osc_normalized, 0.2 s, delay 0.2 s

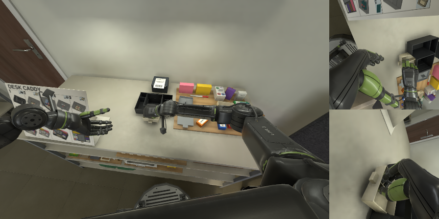R 542 11 31, 46 -7 -88, 24 97 5, 0, tips 15 40 124, 23 53 125, 5 53 125, -10 43 56, -22 42 51. L 427 192 206, 28 -93 -24, -11 -28 95, 96, tips 15 12 123, 21 -106 124, 4 -106 125, -13 -107 122, -28 -104 102. Base. Head -8 50. Camera 99 -9 617, 63 -9 -77, -14 -99 0

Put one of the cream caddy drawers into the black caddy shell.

[0.000, 0.000, 0.000, 0.000, 0.000, 0.000, 0.78, 0.000, -0.033, 0.002, 0.001, 0.038, 0.001, 0.000, 0.035, 0.001, 0.000, -0.007, 0.013, -0.001, -0.003, 0.013, 0.000, 0.000, 0.000, 0.000, 0.000, 0.000, -1.00, 0.000, 0.000, 0.000, 0.000, 0.000, 0.000, 0.000, 0.000, 0.000, 0.000, 0.000, 0.000, 0.000, 0.000, 0.000, 0.000, 0.000, 0.000, 0.000, 0.000]
